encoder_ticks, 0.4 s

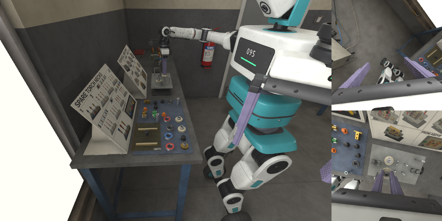R joints 70 80 -64 98 -92 98 17, 410 -476 143, 0 0 -100, 0 -100 0, 21. L joints 154 78 -119 117 -63 115 -89, 306 378 323, 0 0 -100, 76 -65 0, 128. Torso joints 379. Base. Camera 532 523 542, -11 -80 -59, -99 13 1
2849,2958,1325,3160,998,3159,2238,21,3806,2940,694,3378,1334,3355,1032,128,379,0,0,2048

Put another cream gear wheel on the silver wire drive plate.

2841,2959,1320,3160,995,3147,2238,15,3806,2940,694,3378,1334,3355,1032,128,379,0,0,2048
